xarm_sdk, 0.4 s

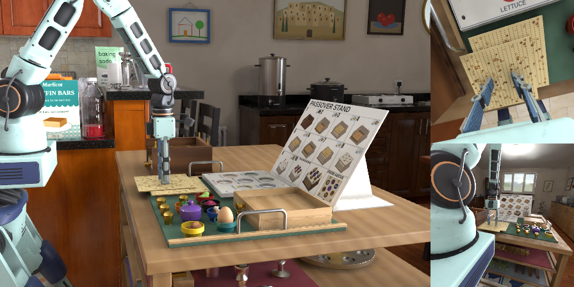R 423 49 45, 0 0 -100, 3 -100 0, 50. Base. Camera 277 -1269 376, 22 96 -17, 97 -23 1
arm.set_servo_cartesian([423.4, 48.6, 45.5, 179.9, -0.2, 1.6])
arm.set_gripper_position(308)
base.move(0.0, 0.0, 0.0)

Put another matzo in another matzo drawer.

arm.set_servo_cartesian([424.1, 56.6, 44.5, 180.0, -0.1, 1.6])
base.move(-0.2, 0.2, 0.0)
